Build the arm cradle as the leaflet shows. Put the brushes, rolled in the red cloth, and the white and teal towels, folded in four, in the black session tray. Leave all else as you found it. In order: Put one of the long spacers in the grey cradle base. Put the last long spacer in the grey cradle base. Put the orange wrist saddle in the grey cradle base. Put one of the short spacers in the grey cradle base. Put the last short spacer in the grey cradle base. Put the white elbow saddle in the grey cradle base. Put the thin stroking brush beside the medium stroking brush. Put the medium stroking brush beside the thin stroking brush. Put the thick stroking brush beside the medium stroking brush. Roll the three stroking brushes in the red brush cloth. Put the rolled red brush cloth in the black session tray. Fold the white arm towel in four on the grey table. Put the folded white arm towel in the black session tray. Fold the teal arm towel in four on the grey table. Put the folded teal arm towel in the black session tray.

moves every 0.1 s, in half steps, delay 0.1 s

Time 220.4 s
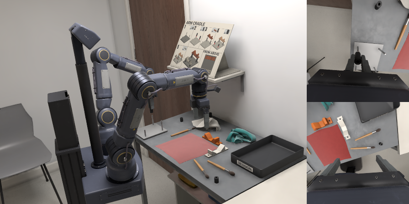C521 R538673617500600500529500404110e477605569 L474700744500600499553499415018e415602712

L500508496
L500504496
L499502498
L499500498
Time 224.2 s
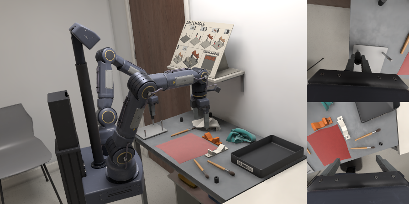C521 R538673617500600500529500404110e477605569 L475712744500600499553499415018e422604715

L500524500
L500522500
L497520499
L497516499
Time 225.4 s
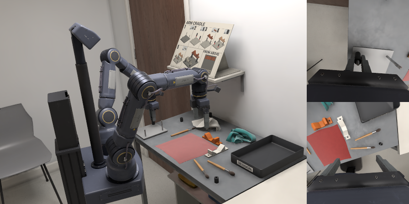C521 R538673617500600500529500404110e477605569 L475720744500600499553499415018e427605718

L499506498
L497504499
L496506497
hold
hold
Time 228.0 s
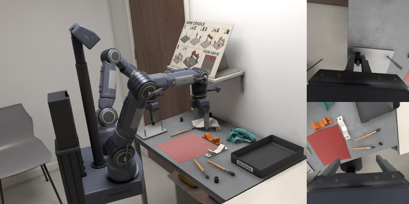C521 R538673617500600500529500404110e477605569 L475721744500600499553499415018e427606718

L497512499
L499514498
L499516498
hold
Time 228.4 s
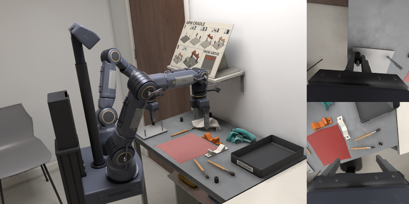C521 R538673617500600500529500404110e477605569 L475721744500600500553500415019e428606718

L497516499
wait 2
L497510499
L497506499
L499502498
L499498498500500500523
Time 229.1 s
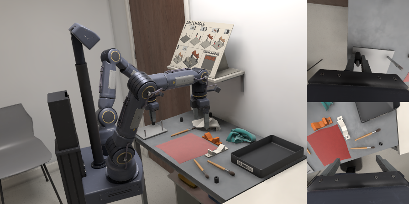C521 R539673617500600500529500404110e477605569 L475721744500600500553499415018e427606718

hold
hold
hold
hold
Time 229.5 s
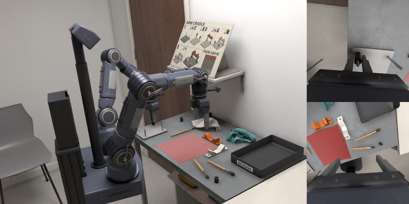C521 R538673617500600500529500404110e477605569 L475721744500600500553499415037e427606718

hold
hold
hold
L498490501
L498480501
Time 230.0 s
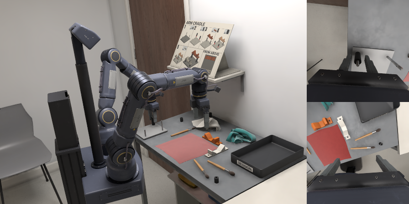C521 R538673617500600500529500404110e477605569 L475720744500600499553499415041e427606718

L500468500
L500456500
L505444502502500499500
L513442500504500495500
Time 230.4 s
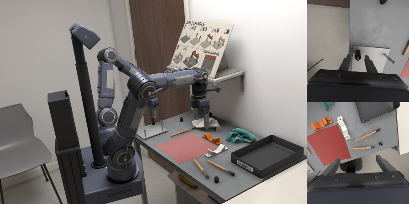C521 R538673617500600500529500404110e477605569 L476711745501600500553500415041e421603715

L529458498506500490500
L542476498509500484500
L558490498514500479500
L567498498516500475500
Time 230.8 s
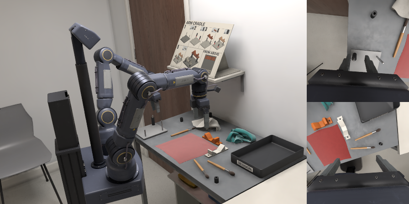C521 R538673617500600500529500404110e477605569 L485705744512599508553500415041e419603713

L573506497514500476500
L575510496513500477500
L578514497513500477500
L578518497512500480500
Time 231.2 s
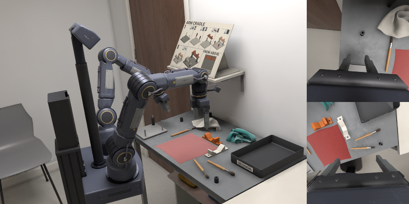C521 R538673617500600500529500404110e477605569 L502707744529594518553500415041e427604714

L580520496513500482500
L580518496512500480500
L577516495510500481500
R497498499 L578514497509500484500
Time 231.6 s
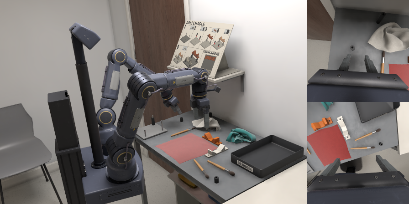C521 R538673617500600500529500404110e477605569 L520712743541588525553499415041e441607712

L579512498508500489500
L579512498505500493500
L578512501
L575510505
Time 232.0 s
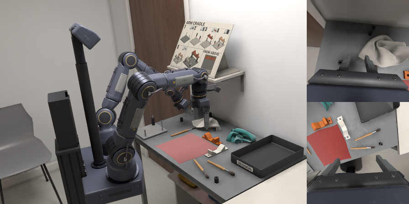C521 R538673617500600500529500404110e477605569 L538715743546584528553500415041e455612709

L574508503
L572506498
L560506497
L546504498
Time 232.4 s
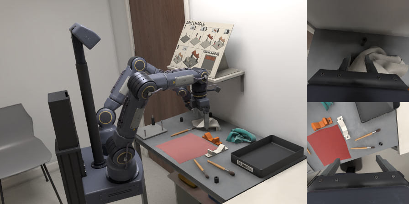C521 R539673617500600500529500404110e477605569 L553717743546584528553500415041e465620710

L533502498
L520500499
L508498498
hold
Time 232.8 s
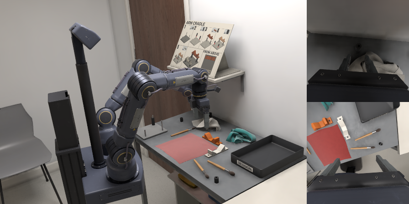C521 R538673617500600500529500404110e477605569 L559717743546584528553500415041e469623710

hold
L498498501
hold
L500500500
L503500501
L507502505
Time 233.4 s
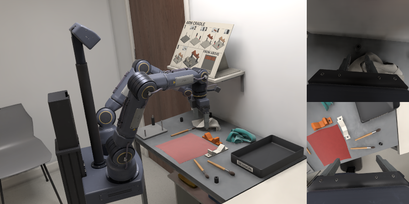C521 R538673617500600500529500404110e477605569 L559717743546584528553500415041e469624711

L511506508
L513510511
L515512515
L517510516
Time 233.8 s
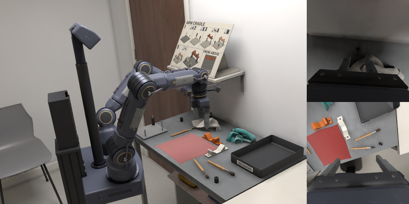C521 R538673617500600500529500404110e477605569 L562719745546584528553500415041e472627712

L518512513500500500497
L518510513
L517510514502500499495
L516506509502500499505
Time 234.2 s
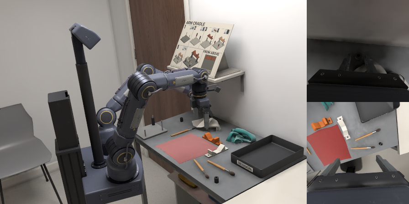C521 R538673617500600500529500404110e477605569 L566722749546584528553500415041e475632714

L513504507
L509500504
L505500502
hold
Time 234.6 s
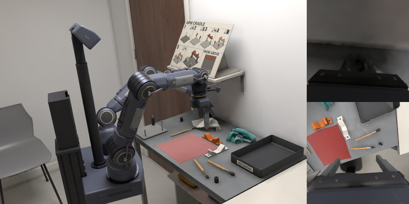C521 R538673617500600500529500404110e477605569 L569723750546584529553500415036e476635715

L498498501
L498498501499500498491
hold
L497498499500500500500
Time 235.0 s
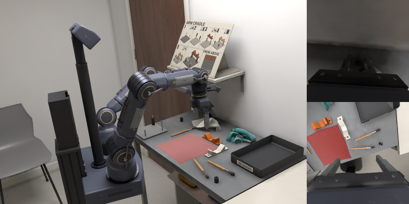C521 R538673617500600500529500404110e477605569 L570723750547584529553500415036e476635715

hold
L499498498500500500491
hold
L497498499500500500491
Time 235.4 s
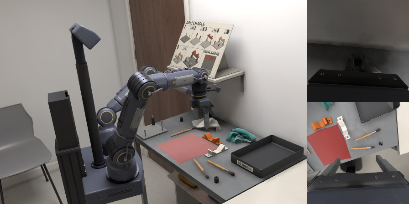C521 R538673617500600500529500404110e477605569 L569723750546584529553500415019e476635715

hold
hold
L500498500
hold
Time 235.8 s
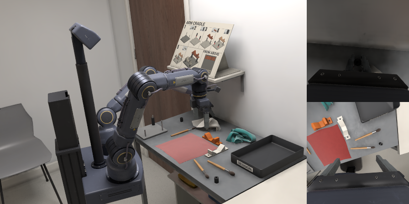C521 R538673617500600500529500404110e477605569 L569723750546584529553500415019e476635715

hold
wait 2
L497492499
L497486499
L493480499
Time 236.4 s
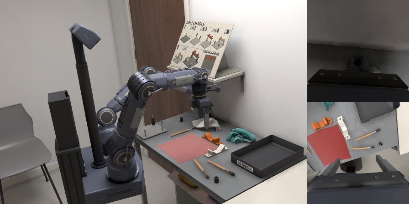C521 R538673617500600500529500404110e477605569 L569722750546584529553500415019e476634715

L487474500
L474474507
L459476513
L447482515
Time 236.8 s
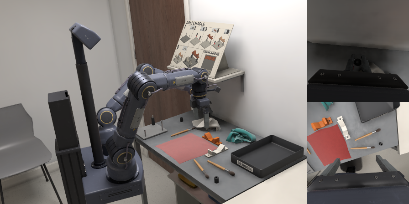C521 R538673617500600500529500404110e477605569 L564717752546584529553500415019e471629716

L443486508
L441486496
L441484484
L440484478
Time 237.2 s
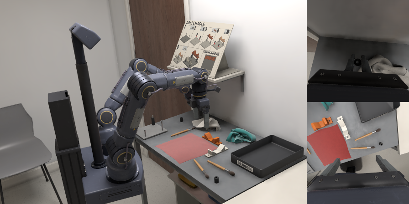C521 R538673617500600500529500404110e477605569 L552714751547584529553500415019e462620715

L440486473
L442486472
L445486473
L446482472e458470486
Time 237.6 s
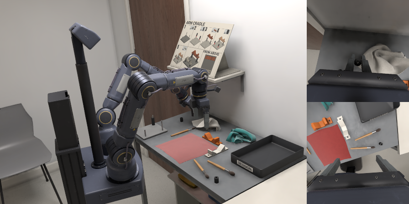C521 R538673617500600500529500404110e477605569 L539711746547584529553500415019e454612711

L446478472e457472487
L448478476e456474485
L451478476e457476487
L449474473
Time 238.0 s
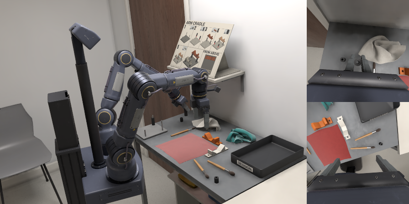C521 R538673617500600500529500404110e477605569 L528706740547584529553500415019e443606708

L446472472
L443472474
L443476474
L444480471
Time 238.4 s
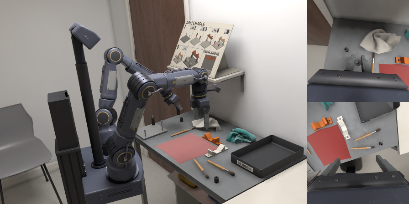C521 R538673617500600500529500404110e477605569 L516701734547584529553500415019e429601705

L445486470
L443490470
L442496472
L443498474
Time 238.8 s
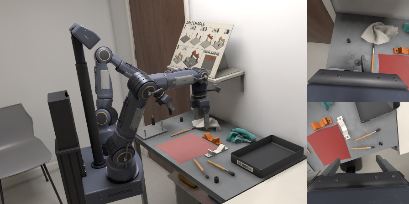C521 R538673617500600500529500404110e477605569 L503699728547584529553500415019e415600706

L447500474
L455502476
L462502480
L475502486
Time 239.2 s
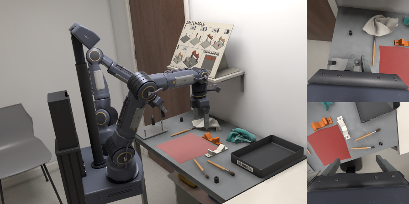C521 R538673617500600500529500404110e477605569 L494699723547584529553500415019e405601709

L485500492
L494500497
hold
hold
L497498499
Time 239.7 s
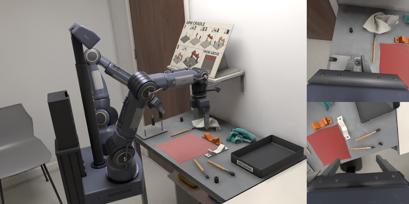C521 R538673617500600500529500404110e477605569 L492699722546584529553500415019e403602709

hold
hold
L497500499
L497502499
L500504500
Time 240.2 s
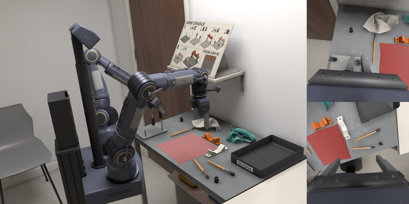C521 R538673617500600500529500404110e477605569 L491699722546584529553500415019e403602709

L500506500
L500506500
L497506499
L497504499
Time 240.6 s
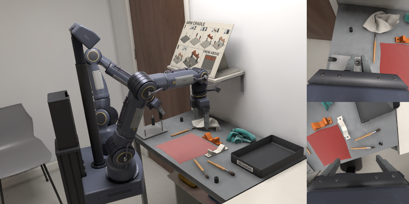C521 R538673617500600500529500404110e477605569 L492701722546584529553500415019e405601709

L500502500
L500502500
hold
hold
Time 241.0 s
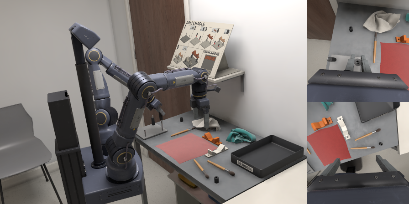C521 R538673617500600500529500404110e477605569 L492702722546584529553500415019e406601708

hold
L499500498
hold
L500502500
hold
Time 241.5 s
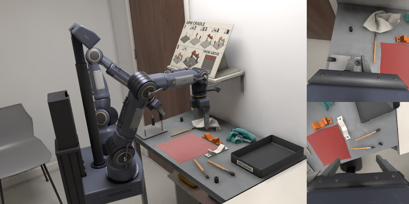C521 R538673617500600500529500404110e477605569 L492702722546584528553500415019e406601708

L498502501
L498502501
L498500501
hold
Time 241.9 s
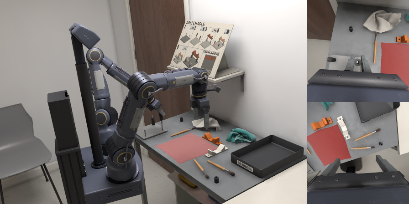C521 R538673617500600500529500404110e477605569 L492703722546584529553500415019e407601708

hold
L498500501
hold
L497502499
L497504499
L497506499
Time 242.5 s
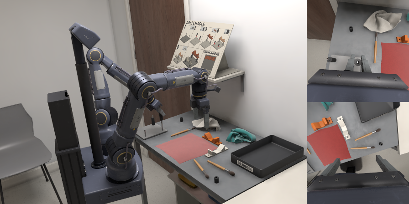C521 R538673617500600500529500404110e477605569 L492703723546584529553500415019e408601708

L499506498
L500508500
L500508500
L497506499
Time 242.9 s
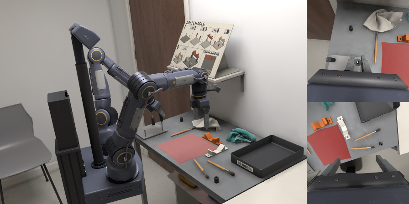C521 R538673617500600500529500404110e477605569 L492705723546584528553500415019e410600707

L498504501
L500502500
L499500498
hold
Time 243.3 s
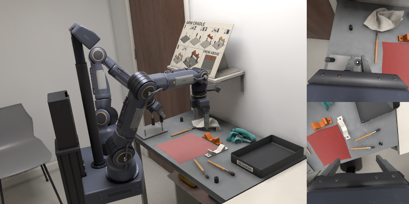C521 R538673617500600500529500404110e477605569 L492706723546584528553500415019e411600707

hold
L498500501
L498504501
L500506500
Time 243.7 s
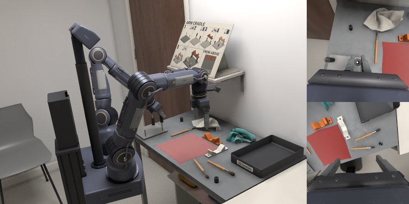C521 R538673617500600500529500404110e477605569 L492706722546584528553500415019e412600707

L500510500
L497514499
L497518499
L499518498
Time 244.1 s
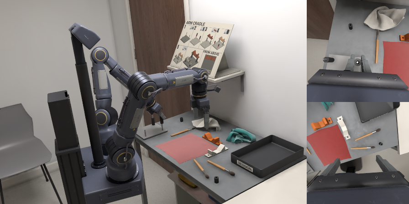C521 R538673617500600500529500404110e477605569 L492709723546584529553500415019e416600706

L498520496
L498522496
L499524498
L499522498
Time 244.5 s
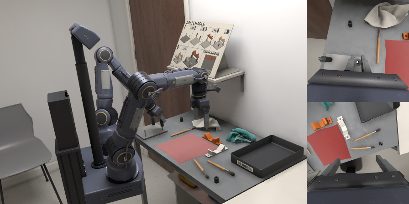C521 R538673617500600500529500404110e477605569 L492714722546584529553500415019e423600705

L499520498
L499516498
L499512498
L499506498
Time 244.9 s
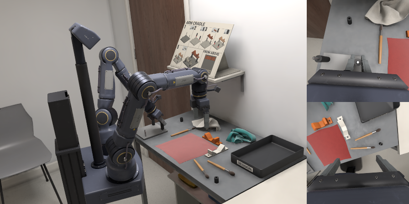C521 R538673617500600500529500404110e477605569 L492719722546584529553500415019e428601705

L497502499
L498502501
L498502501
L498502501
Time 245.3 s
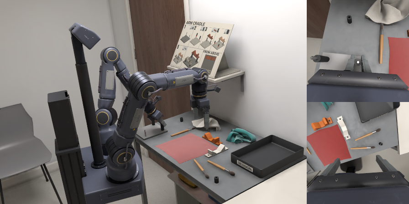C521 R538673617500600500529500404110e477605569 L492720722546584528553500415019e429601706

L497504499
L498504501
L498506501
hold
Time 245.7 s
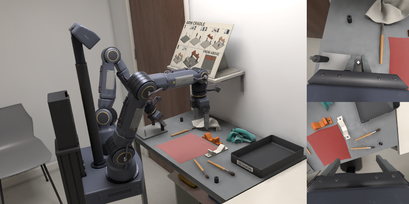C521 R538673617500600500529500404110e477604569 L492720722547584529553500415019e430601706

hold
hold
hold
L498504501
L498502501
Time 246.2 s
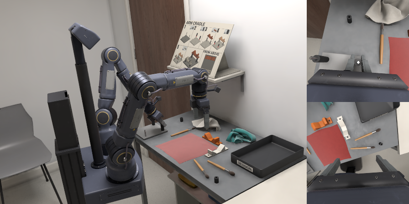C521 R538673617500600500529500404110e477605569 L492720722547584529553500415019e429601706

L496500502
L496498502500500500525
hold
hold
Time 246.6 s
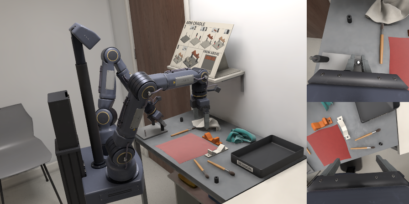C521 R539673617500600500529500404110e477605569 L492720723546584529553500415025e429601706

L497498499
hold
hold
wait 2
L499492498
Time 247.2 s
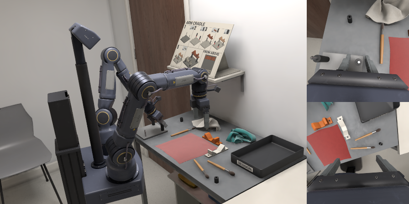C521 R538673617500600500529500404110e477605569 L492720723546584529553500415044e429601706

L497486499499500503500
L496478497498502505500e478490476
L498468496498504505500e465490481
L500460496496504505500e450496504
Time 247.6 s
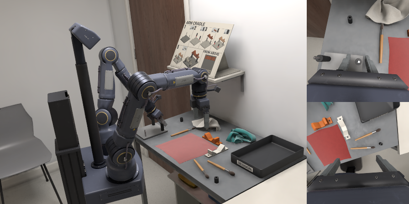C521 R538673617500600500529500404110e477605569 L492716722544585527552500414044e423599703

L498458496495506507500
L500458491494510510505
L506470481496518514500
L514480472496524514503
